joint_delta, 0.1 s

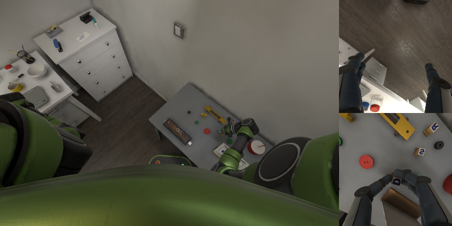R joints 37 -7 88 31 -100 46, 363 -359 95, 13 -6 -99, 7 -99 7, 8, tips 0 -15 146, 12 5 145, -12 16 147. L joints 65 32 64 -38 -110 -74, 251 741 262, 0 0 -100, -100 0 0, 126, tips 0 75 145, 12 -74 147, -12 -74 147. Torso joints 828. Base. Camera 90 6 1029, 39 3 -92, 8 -100 0

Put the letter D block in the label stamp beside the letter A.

R359530479508454469492t500505498i500500500m500492497 L501500499500500500500 B500500500
